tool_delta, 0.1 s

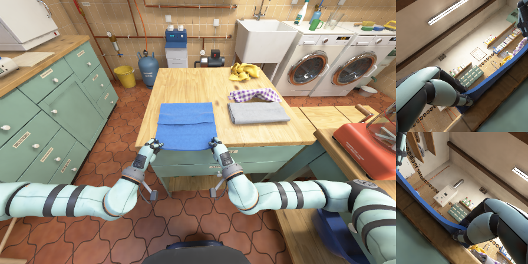R 54 409 283, -30 53 79, -19 -85 50, 0, tips 11 32 105, 14 42 105, 2 43 106. L -137 406 274, 25 54 81, -16 84 -51, 0, tips 14 -32 106, 21 -44 106, 2 -44 107. Base. Head -3 34. Camera 1242, 1 77 64, 100 -1 0

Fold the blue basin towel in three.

R498512494502500500501t504518493i502487494m502492496 L500487494499500499500t500474490i495515494m502510495 B500500500 E500501
